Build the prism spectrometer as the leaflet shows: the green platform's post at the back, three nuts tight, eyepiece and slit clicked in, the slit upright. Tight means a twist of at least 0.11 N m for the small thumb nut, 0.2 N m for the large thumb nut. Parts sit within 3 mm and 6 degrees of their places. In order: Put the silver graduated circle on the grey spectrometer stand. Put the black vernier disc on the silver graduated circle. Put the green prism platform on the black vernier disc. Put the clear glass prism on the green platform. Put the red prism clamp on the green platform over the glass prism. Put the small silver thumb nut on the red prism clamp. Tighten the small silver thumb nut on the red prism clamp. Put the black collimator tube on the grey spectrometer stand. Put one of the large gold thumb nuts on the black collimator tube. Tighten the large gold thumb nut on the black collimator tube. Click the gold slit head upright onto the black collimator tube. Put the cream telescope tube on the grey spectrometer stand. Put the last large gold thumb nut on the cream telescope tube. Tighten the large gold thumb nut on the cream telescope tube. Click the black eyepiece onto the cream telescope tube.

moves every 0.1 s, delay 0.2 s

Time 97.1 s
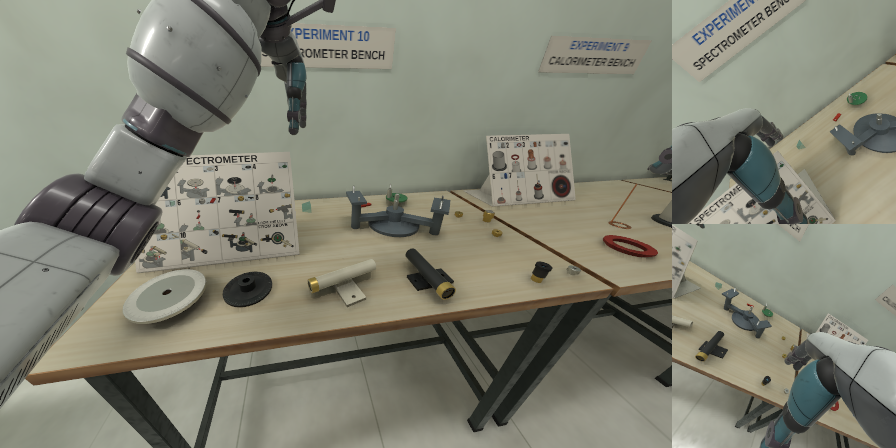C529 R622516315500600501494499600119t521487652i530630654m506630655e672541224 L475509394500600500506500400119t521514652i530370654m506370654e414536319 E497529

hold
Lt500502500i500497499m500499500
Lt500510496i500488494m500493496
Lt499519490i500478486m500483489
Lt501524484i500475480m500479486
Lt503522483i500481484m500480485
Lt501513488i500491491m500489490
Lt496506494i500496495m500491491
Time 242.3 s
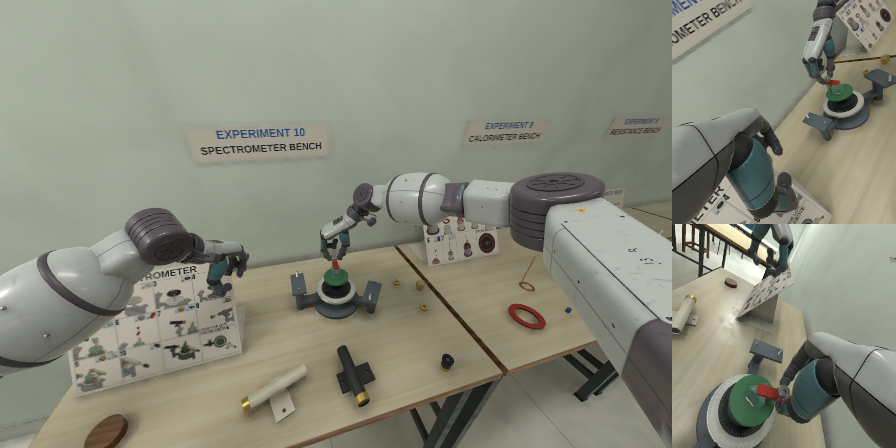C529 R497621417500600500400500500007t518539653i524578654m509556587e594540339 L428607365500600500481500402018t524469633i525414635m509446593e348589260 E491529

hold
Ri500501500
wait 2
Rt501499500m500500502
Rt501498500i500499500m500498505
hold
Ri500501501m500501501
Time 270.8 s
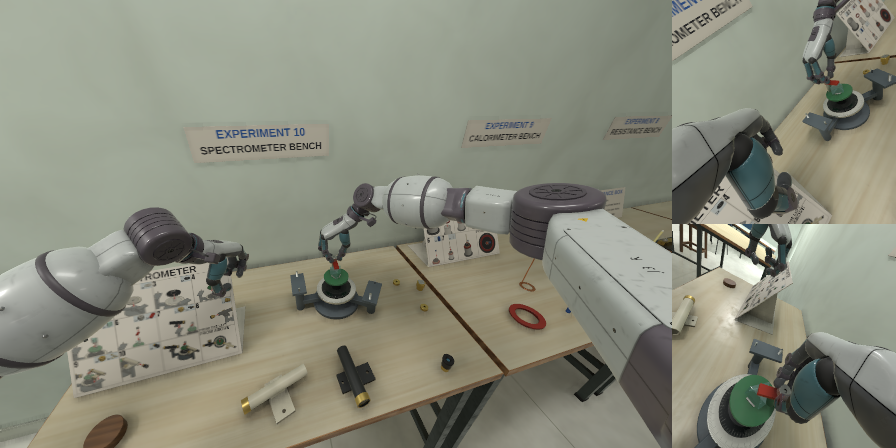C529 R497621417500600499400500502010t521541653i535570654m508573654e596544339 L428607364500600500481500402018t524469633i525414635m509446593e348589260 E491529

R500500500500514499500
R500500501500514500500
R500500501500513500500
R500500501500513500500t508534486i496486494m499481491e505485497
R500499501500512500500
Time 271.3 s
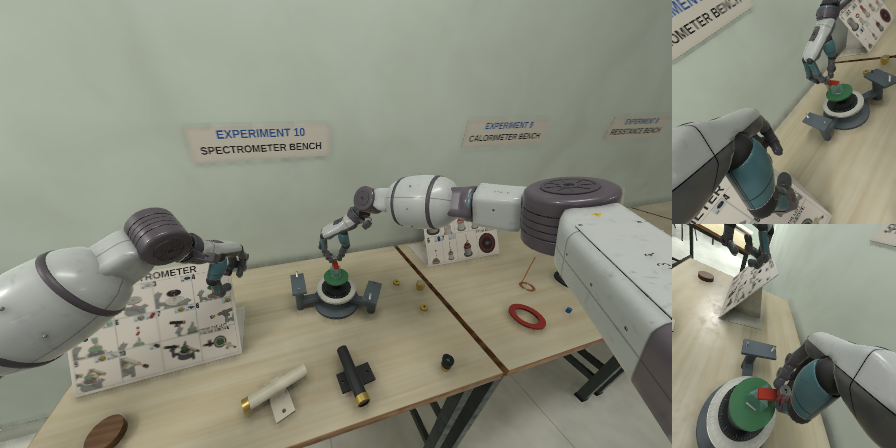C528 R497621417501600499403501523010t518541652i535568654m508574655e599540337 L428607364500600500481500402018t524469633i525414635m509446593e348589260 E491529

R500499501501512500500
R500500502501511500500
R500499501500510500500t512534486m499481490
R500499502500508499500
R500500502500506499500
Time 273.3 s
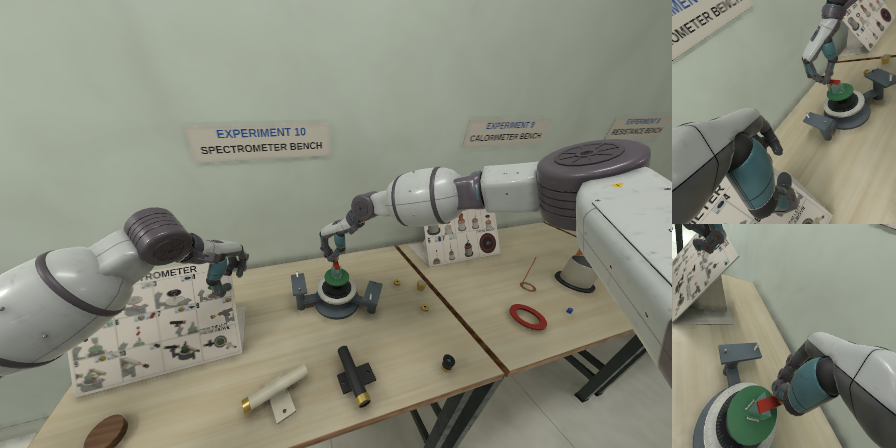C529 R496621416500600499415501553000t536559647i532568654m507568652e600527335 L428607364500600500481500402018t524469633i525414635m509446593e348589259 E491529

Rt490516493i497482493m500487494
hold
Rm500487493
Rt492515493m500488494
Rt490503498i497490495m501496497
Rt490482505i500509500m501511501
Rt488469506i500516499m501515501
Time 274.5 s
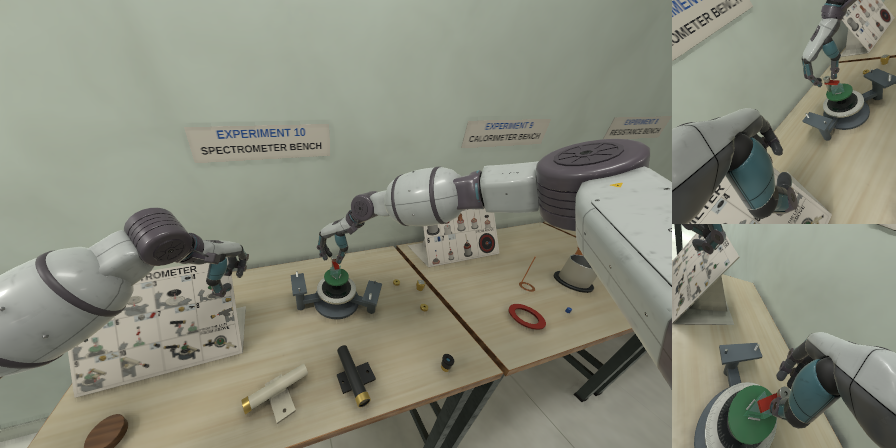C528 R496621416500600499415501553041t522526653i534587655m509587654e599527336 L428607364500600500481500402018t524469633i525414635m509446593e348589260 E491529

Rt502505500
hold
R500500500
hold
hold
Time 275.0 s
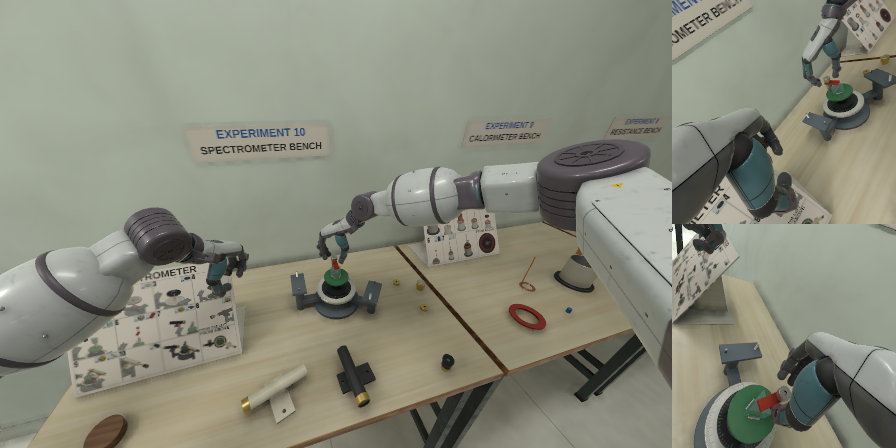C528 R496621416500600499415501553041t521527653i533588655m509589655e599527336 L428607364500600500481500402018t524469633i525414635m509446593e348589260 E491529

hold
hold
hold
R499500500
R499500500
R499500500
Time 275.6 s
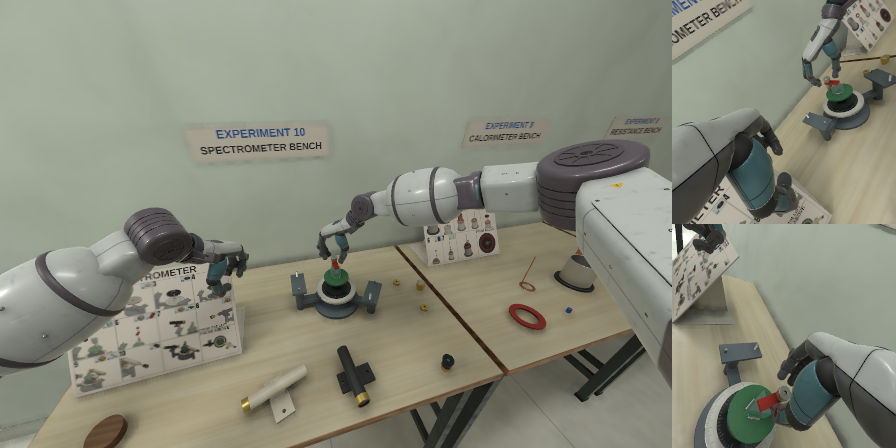C529 R496621416500600499415501553041t521527653i533588655m509589655e599527336 L428607364500600500481500402018t524469633i525414635m509446593e348589260 E491529

hold
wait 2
R502500500500495500500
R504501500500488500500
R505502500500484500500
R503501501500483501500
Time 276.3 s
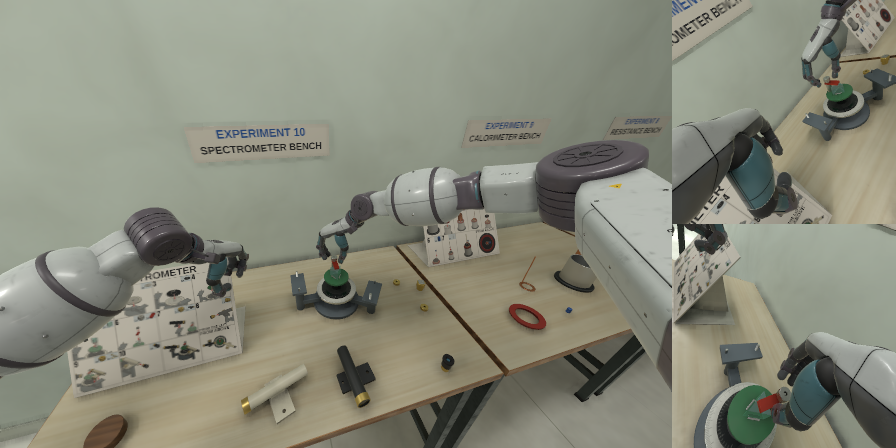C528 R496621417501600500412501548041t521528653i533588655m509589655e600531336 L428607364500600500481500402018t524469633i525414635m509446593e348589260 E491529

R501500501500482501500e496520503
R500501501500482500500
R499499501500482500500
R500502500499482500500
R502501501499482500500
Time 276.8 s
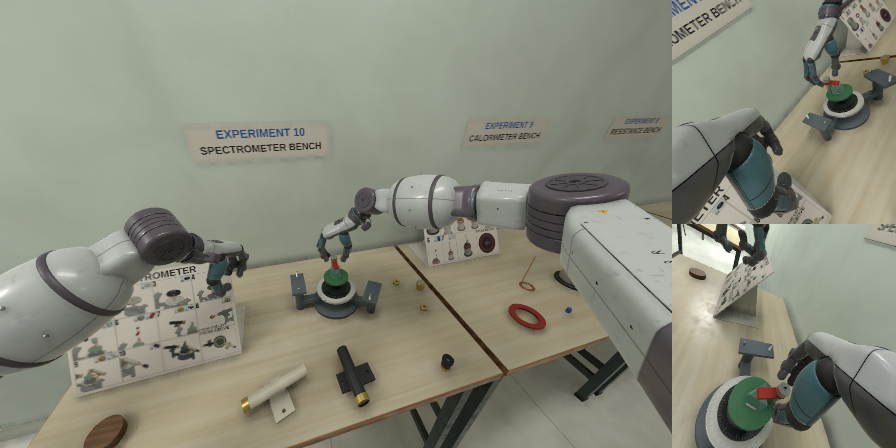C529 R497621417500600501401500517041t521528653i533588655m509589655e598542338 L428607365500600500481500402018t524469633i525414635m509446593e348589260 E491529

R502499501500482500500e485509506
R501500501500484500500
R500500500500486500500
R500501500499492500500
hold
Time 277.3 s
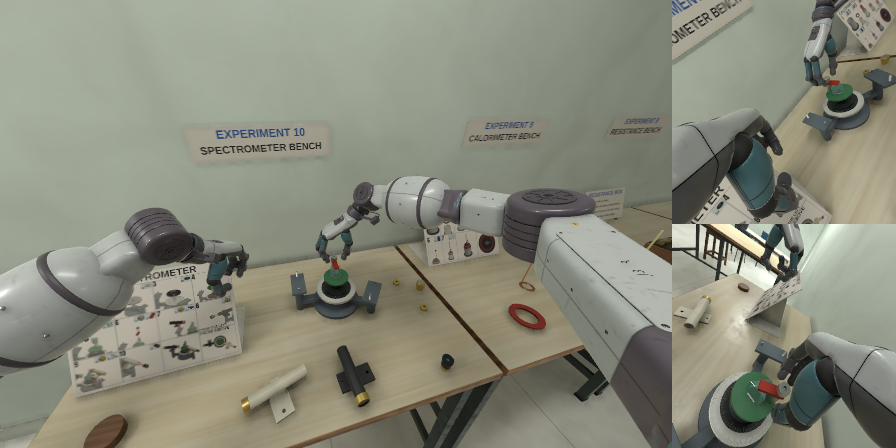C529 R498621417500600500401500485041t521528653i533588655m509589655e591548340 L428607364500600500481500402018t524469633i525414635m509446593e348589260 E491529

R500499501500500499500
R500499500t500502500i500498500m500498500
Rt500505500i500495500m500495500
Rm500495500
Rt500505500i500495500m500494500
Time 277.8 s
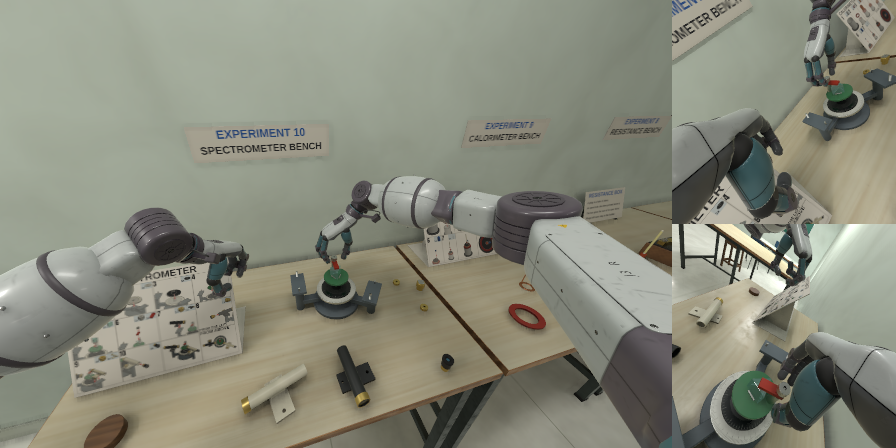C529 R497621417500600500402500480039t521528653i533587655m509588655e590548341 L428607364500600500481500402018t524469633i525414635m509446593e348589260 E491529

Rt500504500i500495500m500494500
Rt500504500i500495500m500494500
Rt500504500i500495500m500494500
Rt500505500i500495500m500494500
Rt500505500i500495500m500500499
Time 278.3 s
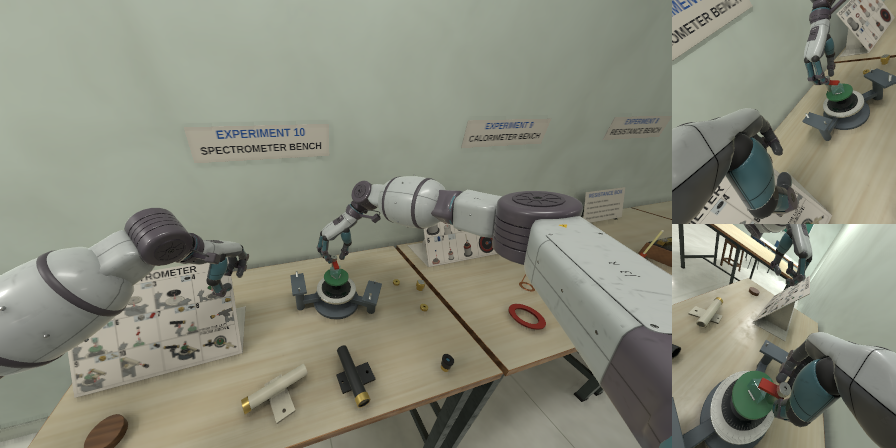C529 R498621417500600500402500480023t521535653i533579655m509579655e590548341 L428607364500600500481500402018t524469633i525414635m509446593e348589260 E491529

Rt500505500i500500499
Rt500505500i500501500
Rt501511497i499493498m500492498
Rt502523492i498484496m499485495
Rt504532486i497479493m499480492
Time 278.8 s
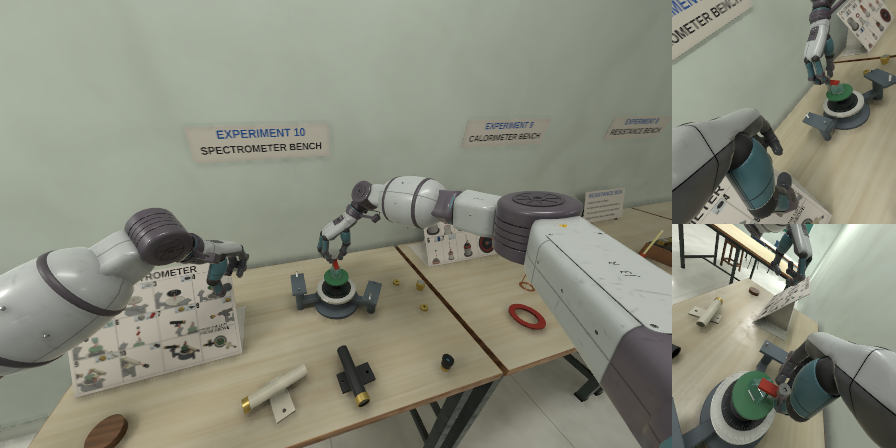C529 R498621417500600500402500480016t521541654i534578655m509578654e590548341 L428607364500600500481500402018t524469633i525414635m509446593e348589260 E491529

Rt504532486
Rt504533485i496481492m499482492
Rt503531487i496482493m499484493
Rt503524491i497485495m499487495
Rt503523491i498486495m499488495
R501500500500501500500
R501500500500506500500i497486495
R501500500500511500500t503525491i496486495m499487495e511492497
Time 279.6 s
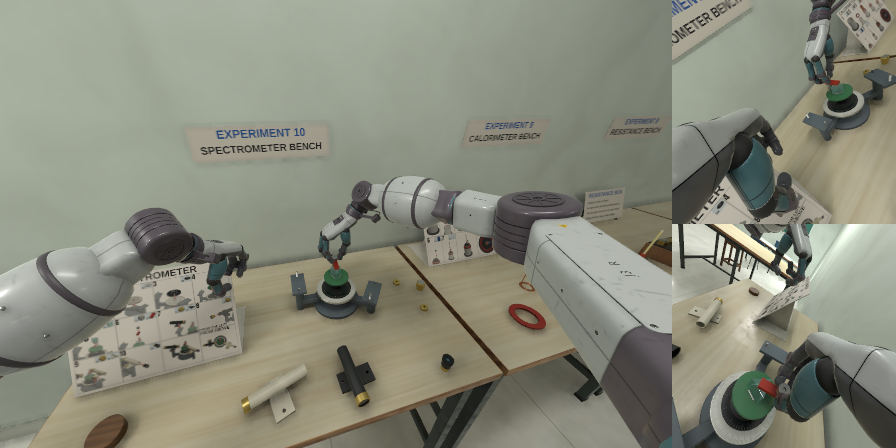C529 R498621417500600500402500481011t522542653i535574655m509574654e590548341 L428607364500600500481500402018t524469633i525414635m509446593e348589260 E491529

R501500500500513500500t503529489i496484495m499485494
R501500500500514500500t504532487i496482494m499483493
R501500500500514500500t505534486i496482493m499482492
R501500501501513500500m499482491
R501500501501512500500
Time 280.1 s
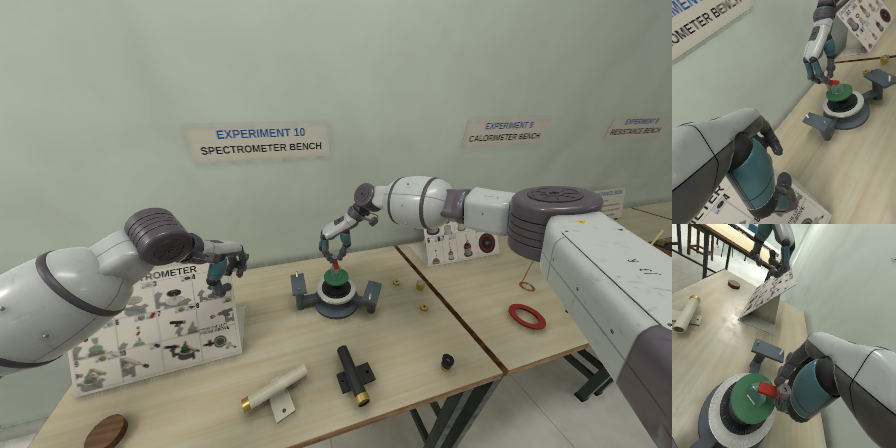C528 R498621417500600499400500503011t520543653i534573655m509575655e597545339 L428607364500600500481500402018t524469633i525414635m509446593e348589260 E491529

R501500501500511500500
R501500502500507500500
Rt510534486m498480491
hold
hold
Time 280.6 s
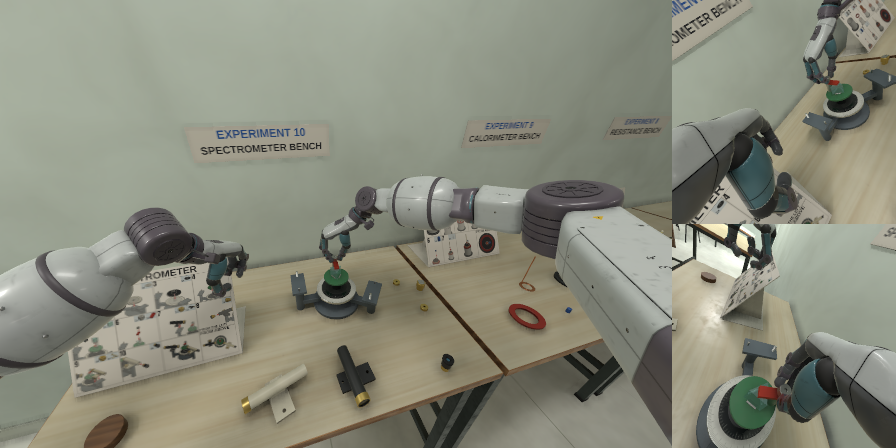C528 R497621417500600500401500517011t517543652i534572654m510576655e600542337 L428607364500600500481500402018t524469633i525414635m509446593e348589260 E491529

hold
R501500502500497499500t511534486
R500500502500493499500e493501503
R500500502500490500500
R500500502500488500500
R500500501500488500500
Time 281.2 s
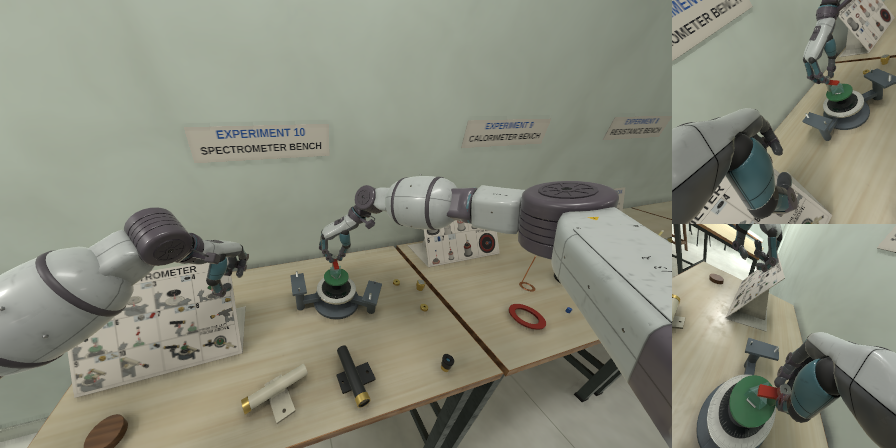C529 R497621417500600500400500507011t520543653i534572654m509575655e598543338 L428607364500600500481500402018t524469633i525414635m509446593e348589260 E491529

R499500501500488500500
R499500501500489500500
R499500500500490499500e487501505
R499500500
R499500500499498500500
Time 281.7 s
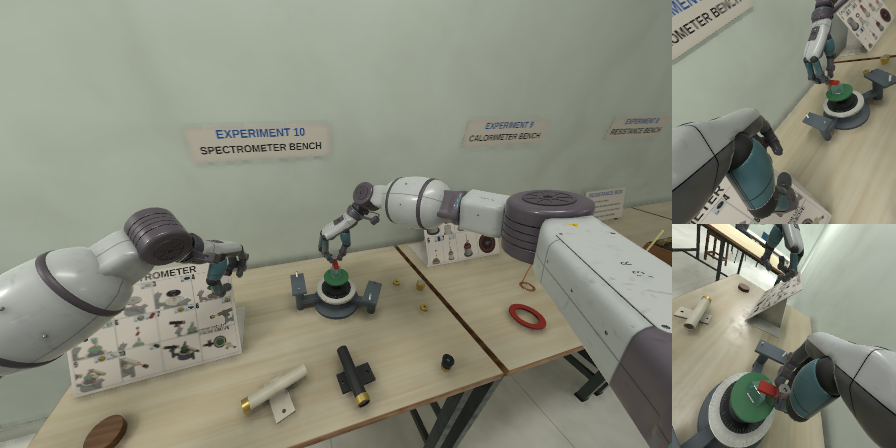C529 R497621417500600500401500486010t524542653i534573655m509573654e592547340 L428607364500600500481500402018t524469633i525414635m509446593e348589260 E491529

hold
hold
R499500499500497499500
R497500499500493500500
R496500499500491500500
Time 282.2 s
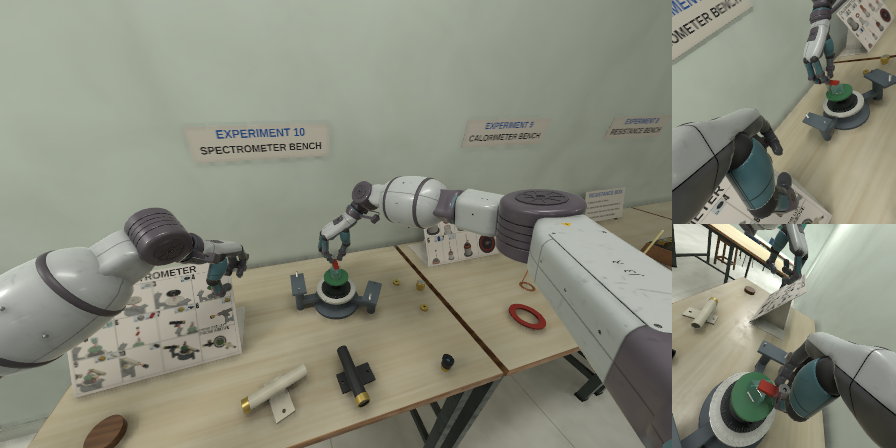C529 R497621417500600500402500482010t525542653i534573655m509572654e590547341 L428607364500600500481500402018t524469633i525414635m509446593e347589260 E491529

R497500499500492500500t502535485m499485492
R498500499500495500500
hold
hold
Rt501527490i498487495m499489495
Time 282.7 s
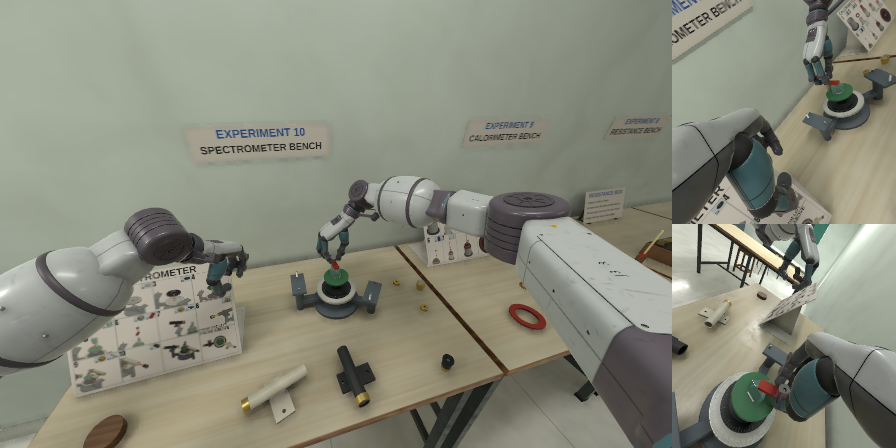C529 R496621417500600500404500471010t525542653i534573655m509572654e587549342 L428607364500600500481500402018t524469633i525414635m509446593e348589260 E491529

Rt500509497i499495498m500496498
Rt500499500i500501500m501500500
Rm500501500
Ri500501500m500501500
Rt500501500i500501500
Rt500498500i500503500m500503500
R500500500t499495500i499507500m500507500
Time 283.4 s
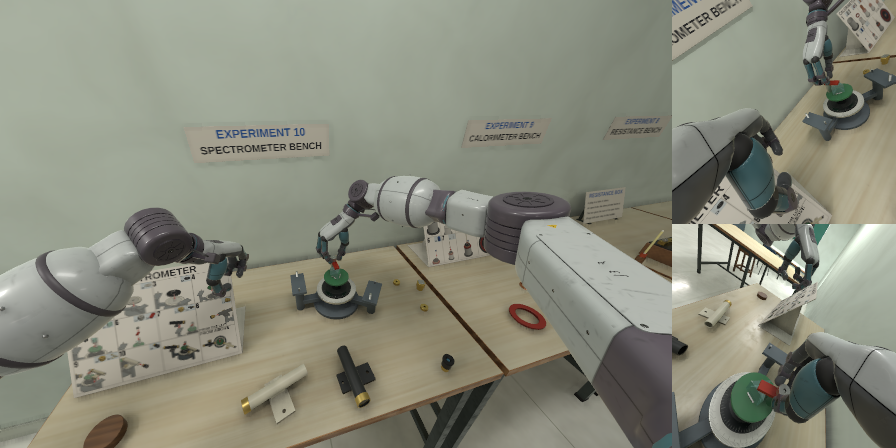C529 R496621417500600500404500471015t525539654i534575655m509574654e587549342 L428607364500600500481500402018t524469633i525414635m509446593e348589260 E491529

Rt498491499i499509500m500512500
Rt498489499i500511500m500512500
Rt498493500
Rm500503500
Ri500501500
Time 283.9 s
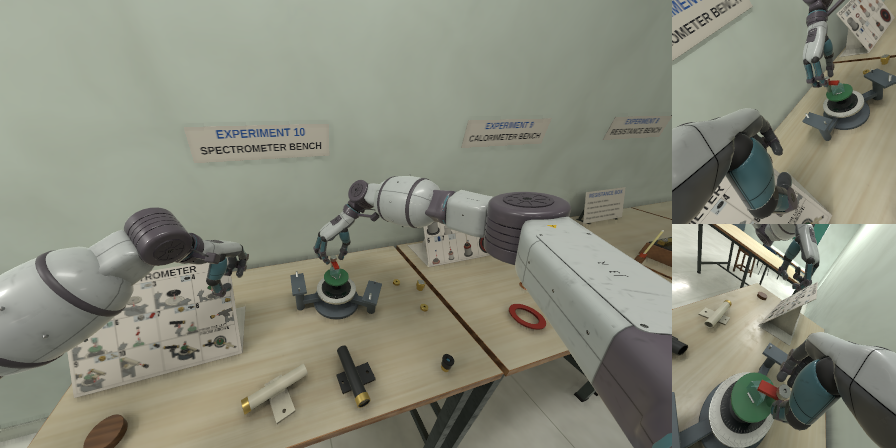C529 R496621417500600500404500471039t523528653i534587655m509588654e587549342 L428607364500600500481500402018t524469633i525414635m509446593e348589260 E491529

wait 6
R501501501
hold
R500500500
hold
hold
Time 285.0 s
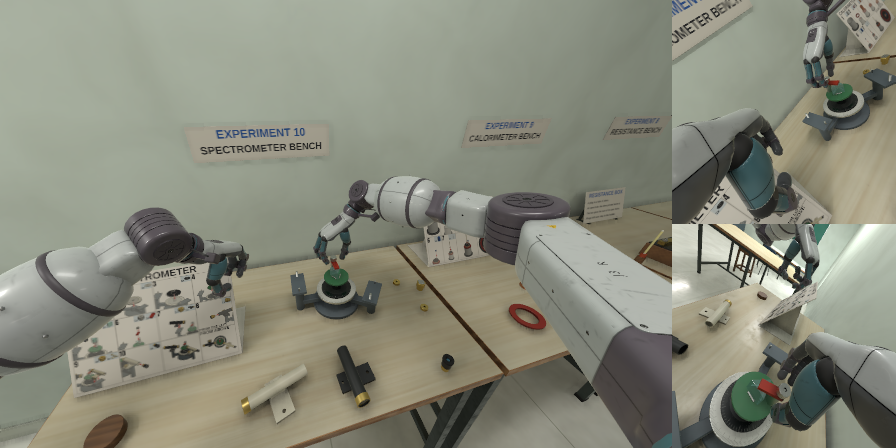C529 R496621417500600500404500471041t522527654i534588655m509589654e586549342 L428607364500600500481500402018t524469633i525414635m509446593e348589260 E491529

Lt501503505i500495507m499500505
Lt501515515i501482516m498497524
Lt501528520i503467518m498472550
Lt498536514i507467511m501434553
Lt497530504i507476502m502436535
Lt497517498i506490498m502452510
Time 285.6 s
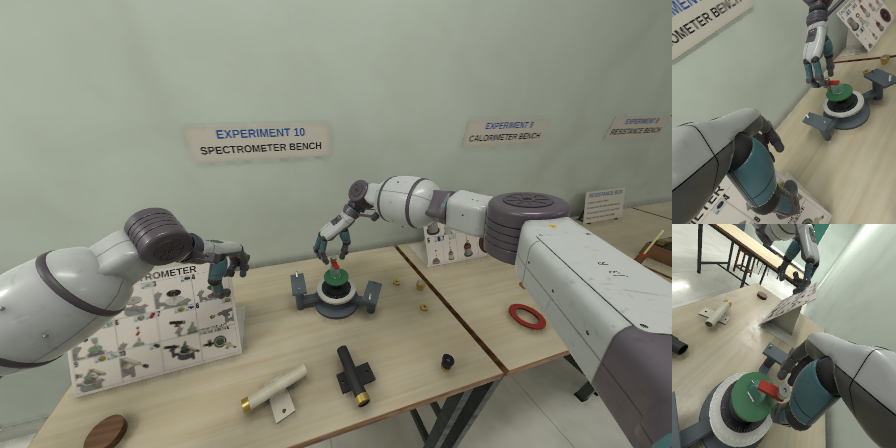C529 R496621417500600500404500471041t522527654i534588655m509589654e587549342 L428607364500600500481500402059t525490652i527387654m507433633e348589260 E491529

Lt498507498i503496499m501479500
Lt499503499
hold
hold
hold
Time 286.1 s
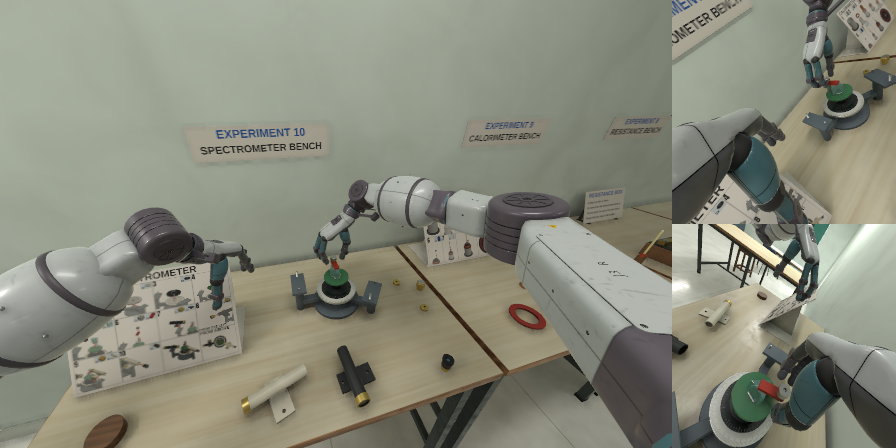C529 R496621417500600500404500471041t522527654i534588655m509589654e587549342 L428607364500600500481500402119t521514652i534371654m509370654e348589260 E491529

hold
R500496500 L508502497500503500500
R501491500 L518504494500506500500t500493502i500502501m500502500
R507483499500503500500e511487497 L531508490500510500500t500490502i500505501m500505500
R517478497500506500500e522482493 L541511487500513500500t500487501i500509501m500509500
R531478494500511500500 L548513484500516500500t500488500i500510500m500510500
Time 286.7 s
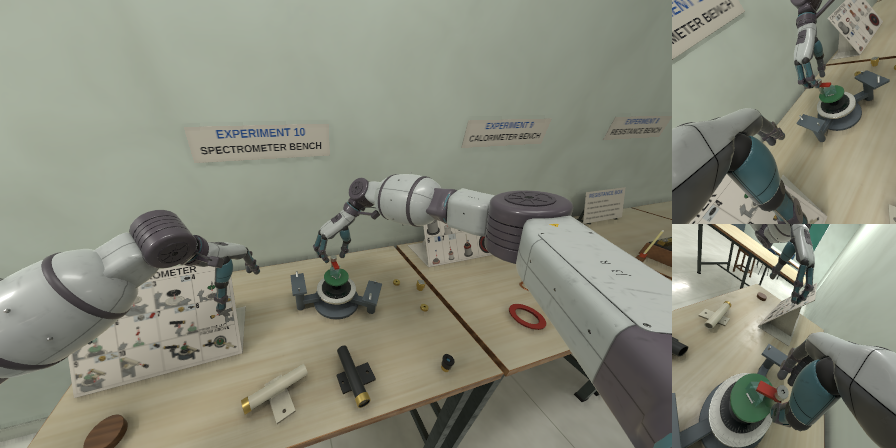C529 R497618416500600500404500473041t522527654i534588655m509589654e589546341 L435609362500600500472500404116t521509653i534373655m509372654e350591261 E491529

R542483492500515500500 L550514483500517500500t500490499i500510499m500511500
R550490490500518500500e554488475 L550517483500517500500t500491500i500510500m500511500
R553493490500519500500e554487471 L550517484500517500500t500490500i500510500m500511500
R553494491500519500500e551489468 L549517484500517500500i500510500m500511500
R552496490500518501500e548492467 L548518484499516500500i500511500m500511500
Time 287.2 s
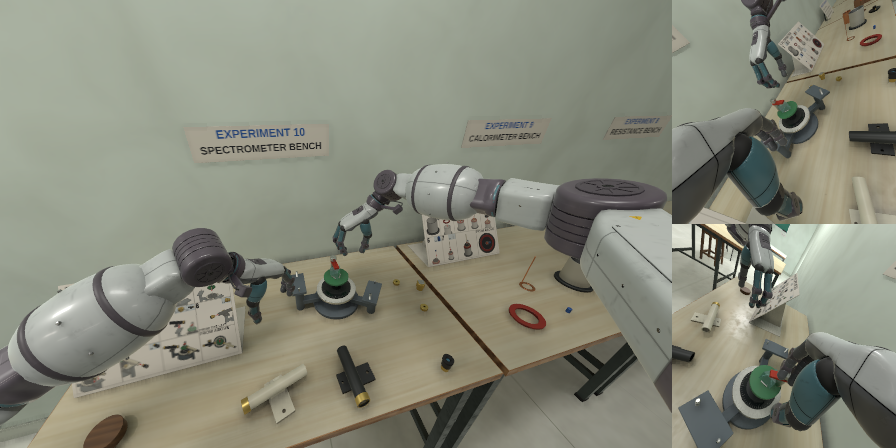C529 R519609413501600500400501501041t522527654i534588655m509589654e613538330 L461617353500600501444500417082t521492653i534390655m509389654e358598269 E491529

R553497490500518501500e545493466 L548519484499516499500t500497500i500504500m500505500
R554498490500519500500e541495465 L549519484500517499500t500497500i500504500m500505500
R553496491500519500500e538495464 L549519484500517500500t500496500
R553496490500518500500e535495463 L548520484500517500500t500499500m500502500
R553501489499518500500e533500463 L546524484500517500500t500493500i500505500m500504500
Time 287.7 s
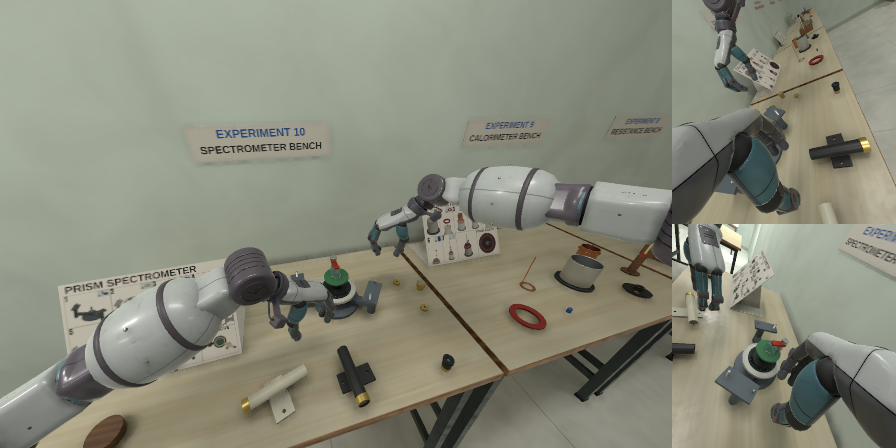C529 R548607408500600501407500536041t522527654i534588655m509589654e637535311 L488627345500600500421500438065t521485653i534400655m509400654e371607279 E491529

R552497491500519500500e531499462 L543524486500516499500t500501500i500501500m500501500
R553499490500519499500e527500464 L536528488500514499500t500499500
R552498490500518499500e525501463 L527529491500511500500t500502500i500498500m500498500
R552498490500518500500 L516522494500506500500m500499500
R552500490500519500500 L506516497
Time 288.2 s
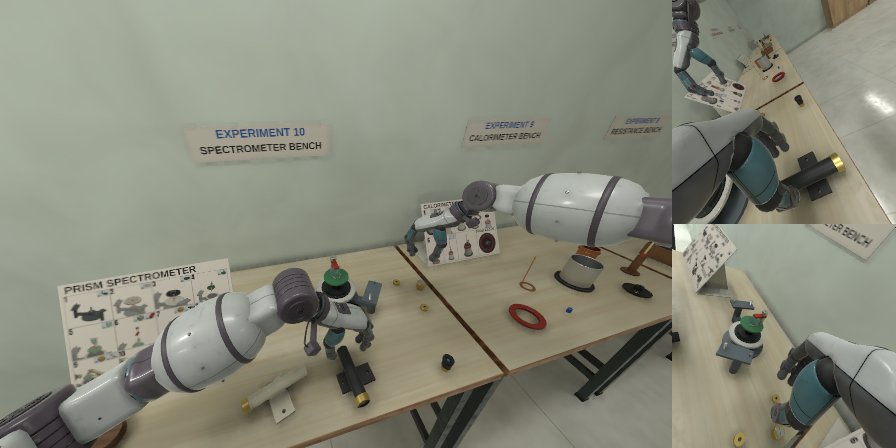C529 R577607402500600500425500566041t522527654i534588655m509589654e654535290 L509641338500600500407500462061t521483653i534401655m509401654e384614285 E491529

R551500490500518499500 L501508499500501499500
R547499491500516499500
R535500493500513499500
R523500496500508499500
R511500499500504499500
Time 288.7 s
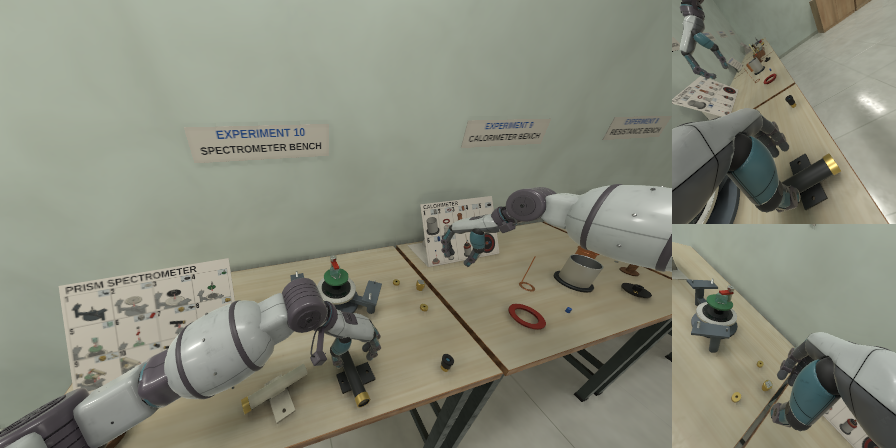C528 R602607398500600500449500586041t522527654i534588655m509589654e663539274 L510646337500600500407500464062t521483653i534401655m509401654e385616285 E491529

hold
hold
hold
R500499500 L500506498
L500513497
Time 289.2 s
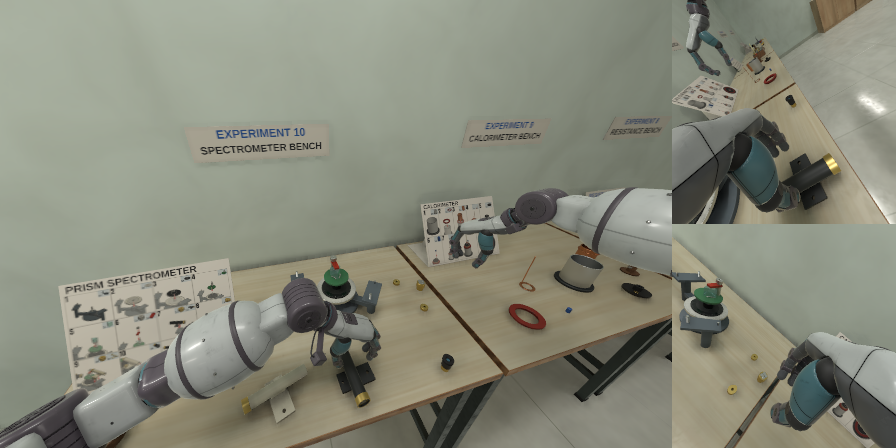C529 R605607397501600500452500588041t522527654i534588655m509589654e664540272 L510646337500600500407500464062t521483653i534401655m509401654e385616284 E491529

L500521495
L500525495
L500526496
L500524499
L500518500
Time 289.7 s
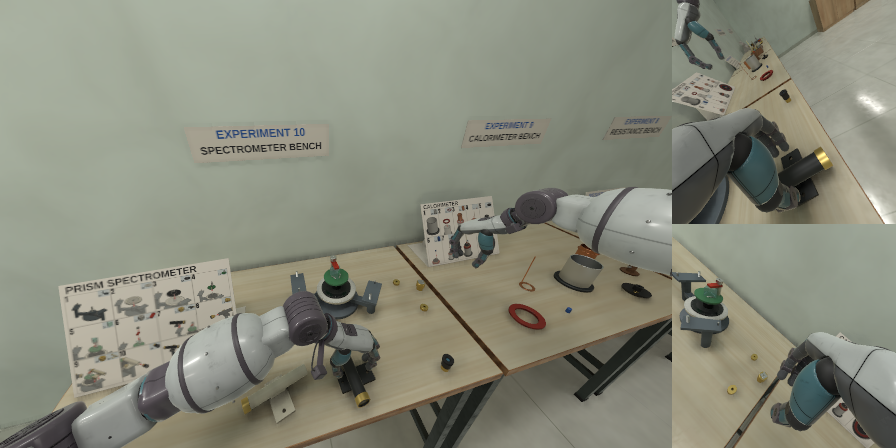C529 R605607397501600500452500588041t522527654i534588655m509589654e664540272 L510657335500600500407500464062t521483653i534401655m509401654e385621280 E491529

L500512500
L500505500
hold
hold
Lt500496500i500504500m500503500
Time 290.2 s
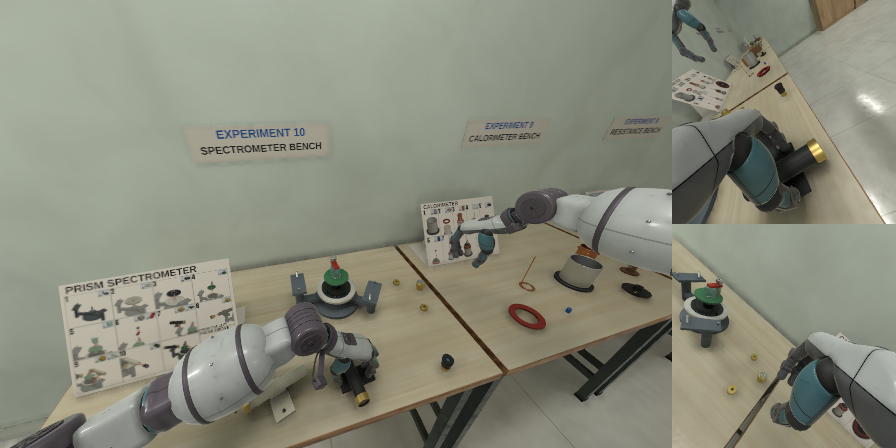C529 R605607397501600500452500588041t522527654i534588655m509589654e664540272 L510662335500600500407500464062t521483653i534401655m509401654e386623278 E491529

Lt500495500i500505500m500505500
Lt500495500i500505500m500505500
Lt500496500i500505500m500505500
Lt500496500i500505500m500505500
Lt500496500i500505500m500505500
Lt500496500i500505500m500505500
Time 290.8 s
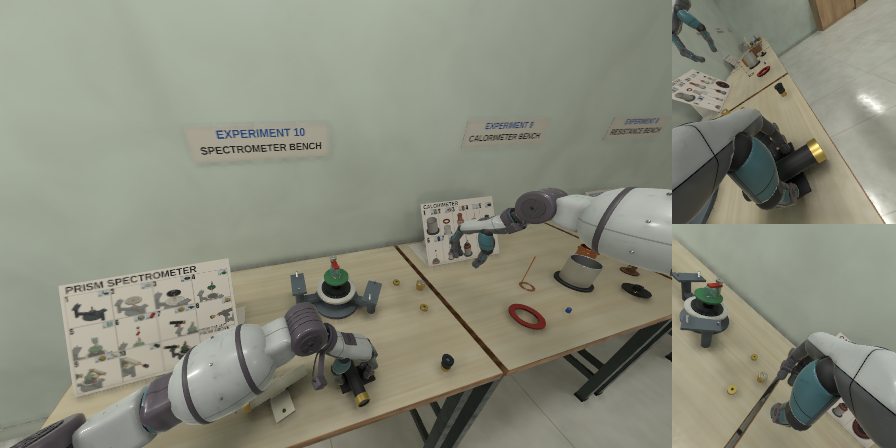C529 R605607397501600500452500588041t522527654i534588655m509589654e664540272 L510662335500600500407500464049t522477653i534409655m509408654e385623278 E491529

Lt500496500i500505500m500505500
Lt500496500i500505500m500505500
Lt500496500i500505500m500505500
Lt500495500i500505500m500505500
Lt500495500i500506500m500505500
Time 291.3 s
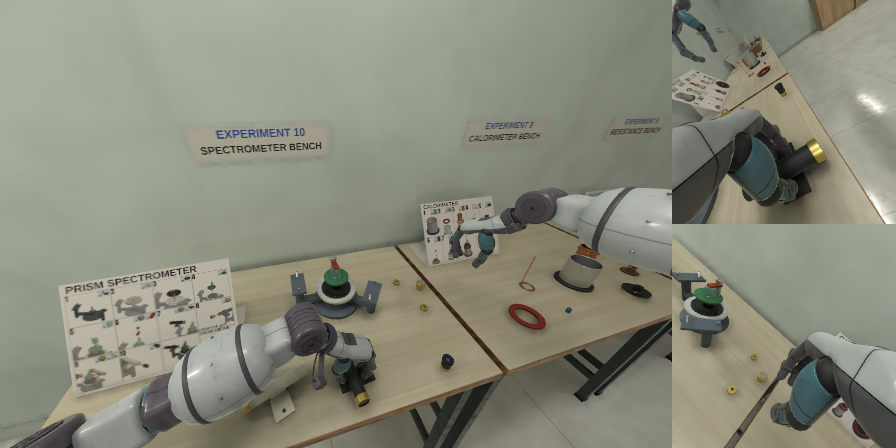C529 R605607397501600500452500588041t522527654i534588655m509589654e664540272 L510662335500600500407500464035t522472653i534416655m509416654e385623278 E491529

Lt499500500i500506500m500505500
Li500501500m500505500
Lt501486497i499506498m500505498
Lt503471492i498511496m500510495
Lt504461486i498516494m499514492
Lt504463487i498517494m499515493
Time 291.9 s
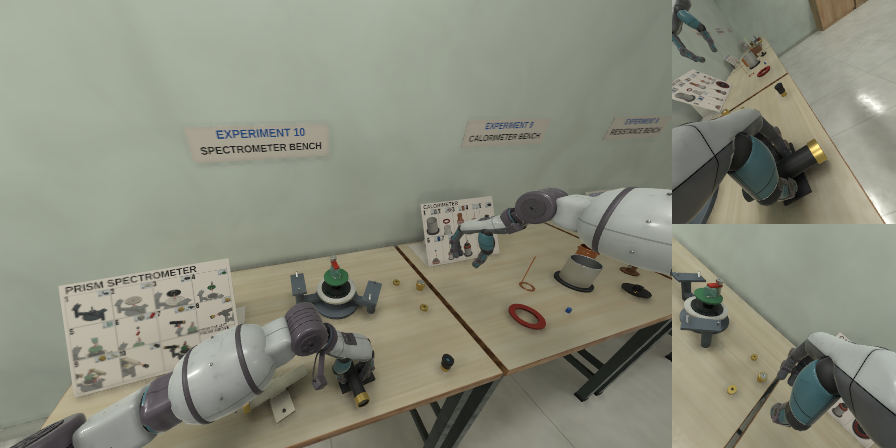C529 R605607397501600500452500588041t522527654i534588655m509589654e664540272 L510662335500600500407500464027t522469653i534422655m509421655e385623278 E491529

Li498518494m499516493
L501498500m499517493
L500495500
L499485501500498500500
R500500500 L497472504500493500500
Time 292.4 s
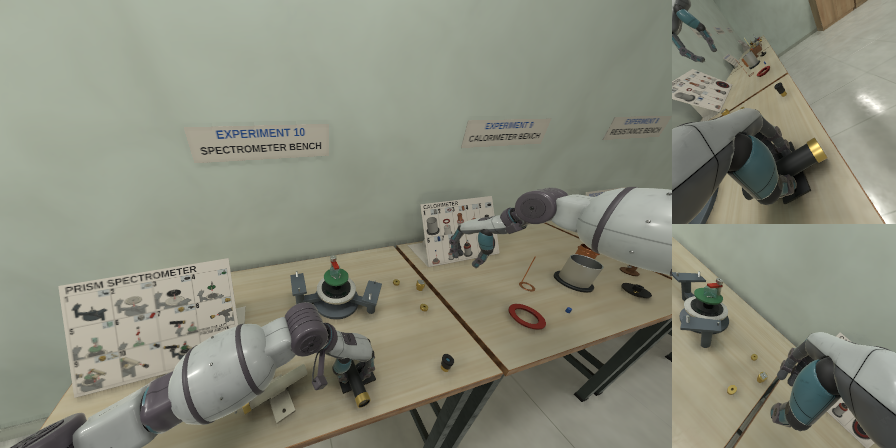C529 R605607397501600500452500588041t522527654i534588655m509589654e664540272 L510662335500600500407500464025t522467653i535421654m510421654e385622278 E491529

L493461510500486500500
L488455518500480500500
L482454527500476500500
L477458534500474500500
L473464540500473500500e499487513
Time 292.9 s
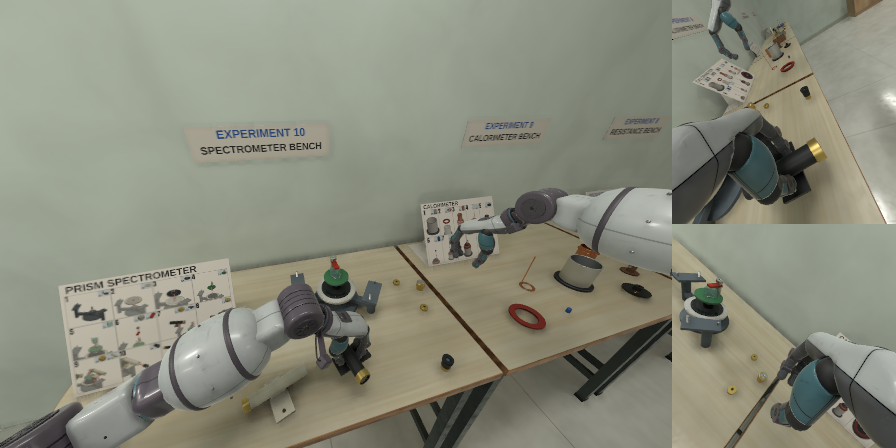C529 R605607397501600500452500588041t522527654i534588655m509589654e664540272 L505642343500600500420500439025t522467653i535421655m510421654e385618282 E491529

L470469544501472501500e500487514
L469473546501472501500e503488514
L468477547501473501500e505489514
L468480548501473501500e507490514
L467483549501473501500e509490515
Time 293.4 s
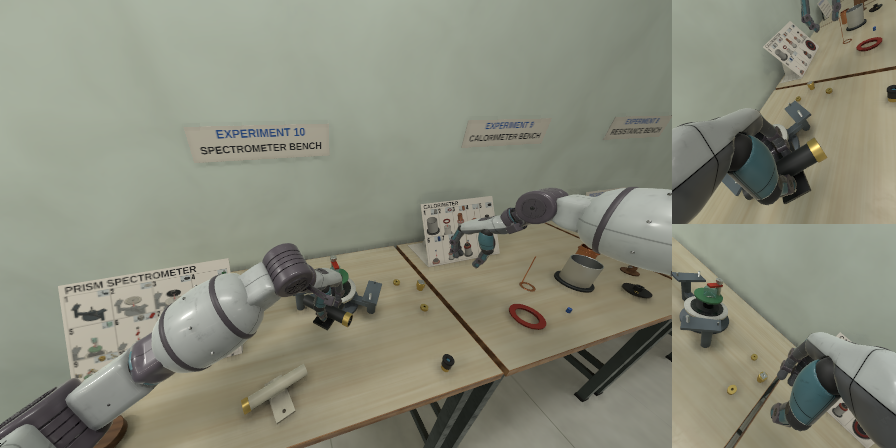C529 R605607397501600500452500588041t522527654i534588655m509589654e664540272 L489626366500600500460500408025t522467653i535421655m509421654e386612288 E491529

L466486550501473501500e510490516
L466491550501473501500e512490516
L468498546501474501500e513492514
L474504539501478501500e513495511
L481511528501484501500e510500507
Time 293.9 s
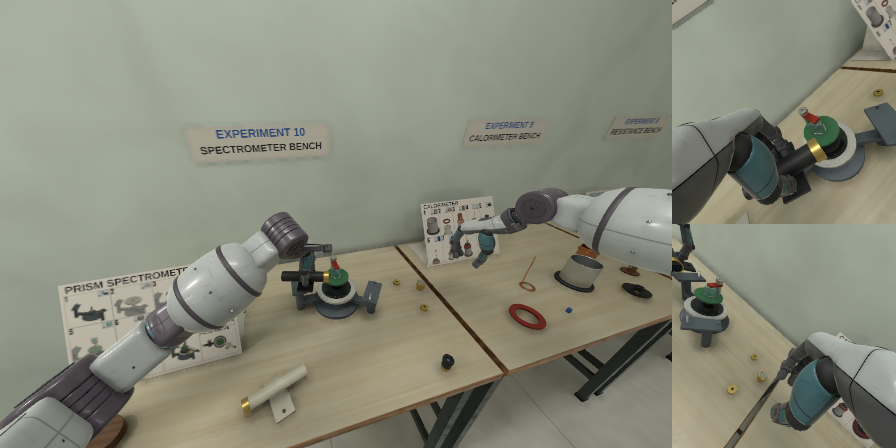C529 R605607397501600500452500588041t522527654i534588655m509589654e664540272 L471620392500600500509500400025t522467653i535421655m509421654e391607296 E491529

L490512515501491501500e505503502
L496509506
L499504501501499501500
hold
hold
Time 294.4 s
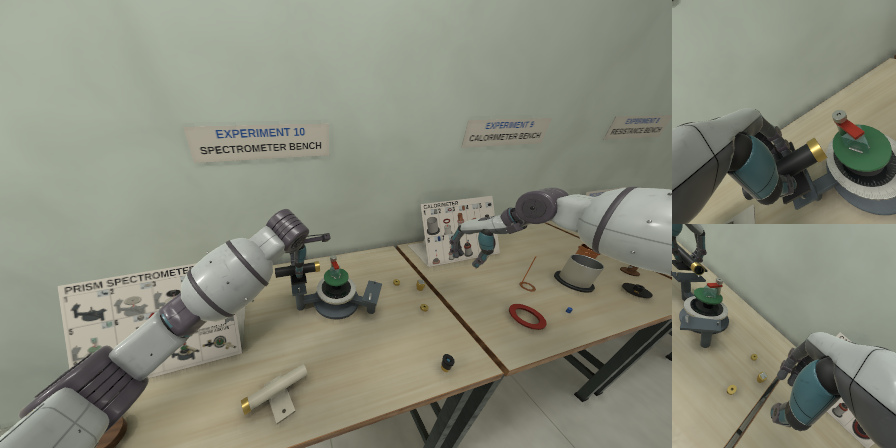C529 R605606397501600500452500588041t522527654i534588655m509589654e664540271 L465624400500600500525500403025t522467653i535421655m509421654e395607298 E491529

hold
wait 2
L499499500
hold
Lt505464487i496519494
hold
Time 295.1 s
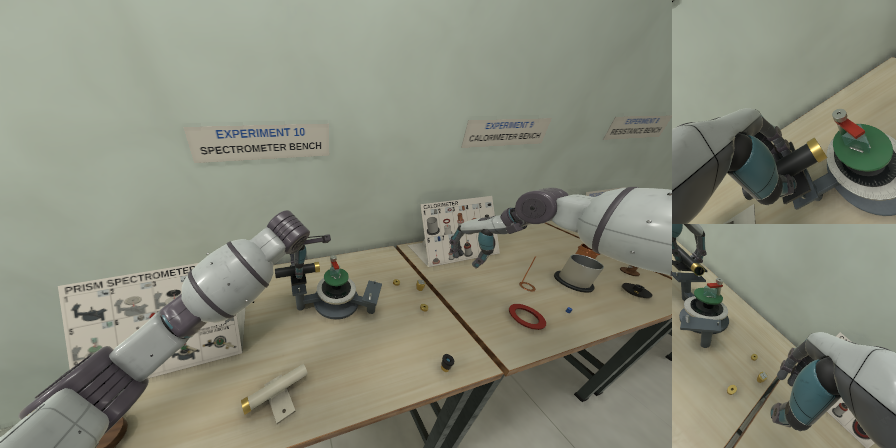C529 R605607397501600500452500588041t522527654i534588655m509589654e664540272 L465625400499600500525501403025t522467653i535421655m509421654e394607298 E491529

hold
L500500499
L499501498501500499500
L498503498
L498503498
